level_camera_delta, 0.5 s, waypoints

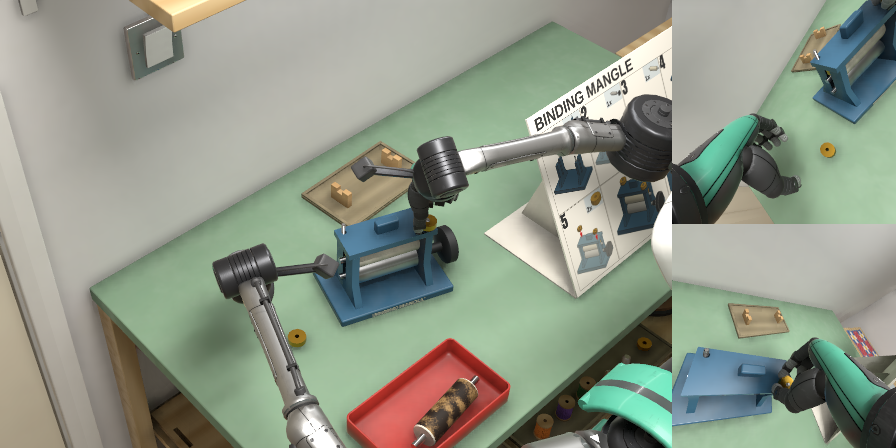R 132 1016 1044, -1 100 0, 7 0 100, 3, tips 18 33 123, 16 58 124, 7 45 63, -10 43 56, -22 42 51. L -104 1065 910, 0 100 0, 14 0 -99, 56, tips 15 -11 124, 21 -82 126, 4 -82 125, -13 -83 121, -28 -85 109. Base. Camera 1967, 0 70 71, 100 -1 0

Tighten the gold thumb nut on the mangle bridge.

R498502501500556500497t498507498i501491498m500500500r500500500l501499501 L500499500501500500499t500500500i500500500m500500500r500500500l500500500 B500500500
